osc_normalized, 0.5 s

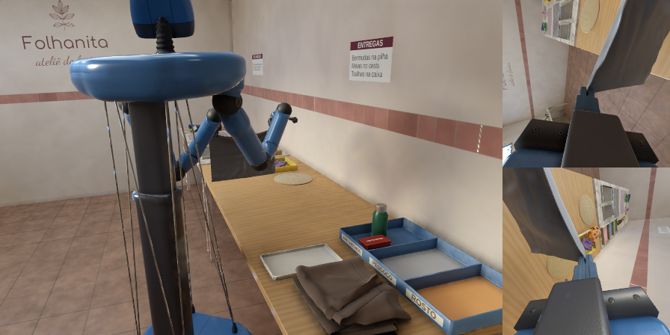R 695 -217 376, 68 47 -56, 46 32 83, 2. L 497 67 373, 68 47 -56, -46 -32 -83, 2. Base. Camera -1184 -750 720, 91 32 -28, 32 -95 -4

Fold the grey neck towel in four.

[-0.002, 0.001, -0.255, 0.000, 0.000, 0.000, 1.00, -0.002, -0.001, -0.253, 0.000, 0.000, 0.000, 1.00, 0.000, 0.000, 0.000]
